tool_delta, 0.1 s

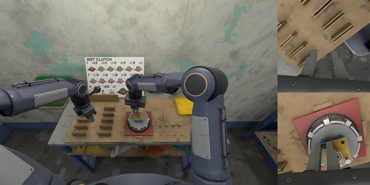R -17 610 437, 0 100 0, 98 0 -22, 9. L -251 560 355, 0 100 0, 71 0 -70, 24. Base. Camera 723, 0 72 70, 100 0 0

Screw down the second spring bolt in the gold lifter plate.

R501500500500501491515 L500500500500500500500 B500500500
